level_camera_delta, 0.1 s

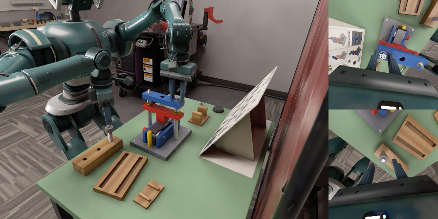R -197 379 619, 0 100 1, 38 1 -93, 50. L 48 309 650, 0 100 0, -88 0 47, 27. Base. Camera 522, 1 49 87, 100 -1 0

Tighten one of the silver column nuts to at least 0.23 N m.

R500500500 L501500500500497500500 B500500500
